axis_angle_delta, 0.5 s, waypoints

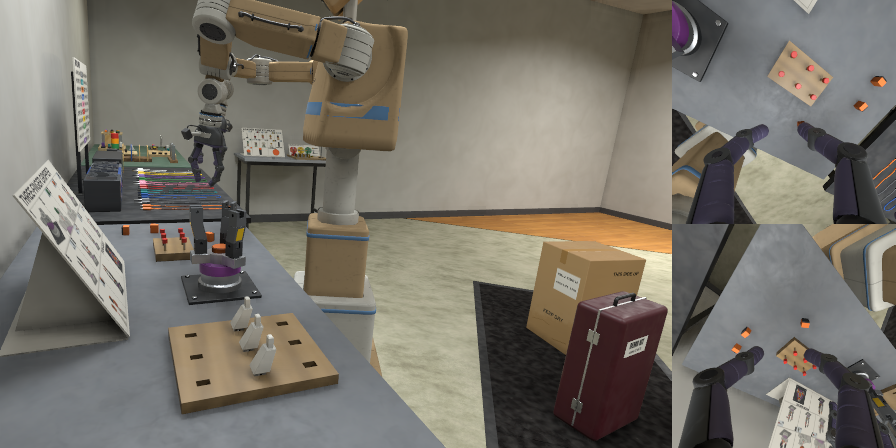R 428 -124 243, 10 20 -97, -88 48 1, 47, tips 0 -32 146, 0 32 147. L 387 92 217, 10 -5 -99, 85 -51 11, 33, tips 0 24 146, 0 -26 147. Base. Camera 85 1333 422, -6 -97 -24, -100 4 8

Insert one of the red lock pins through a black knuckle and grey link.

right position: 0.0 0.1 0.0; rotation: -0.99 -0.09 0.09 0.1; gripper: 4.7; thumb: 0.0 0.0 0.0; index: 0.0 0.0 0.0
left position: 4.6 5.3 -4.7; rotation: 0.00 -0.59 -0.81 39.1; gripper: 2.4; thumb: 0.0 -0.3 0.0; index: 0.0 0.5 0.0
base: 0.0 0.0 0.0
